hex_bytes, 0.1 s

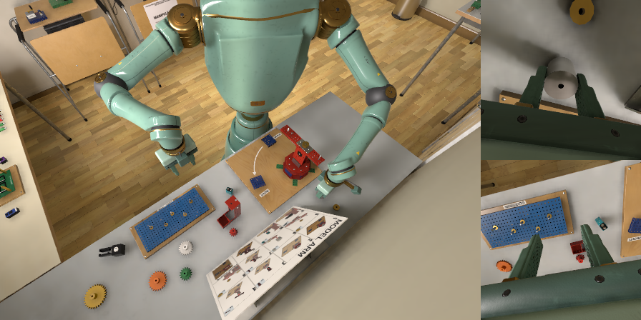R -198 681 362, 0 100 0, 80 0 60, 53. L 322 884 348, 0 100 0, -74 0 -67, 38. Base. Camera 913, -1 87 49, 100 1 0

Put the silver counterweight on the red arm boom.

8008008008008008008448028017DA800800800BE2800800800
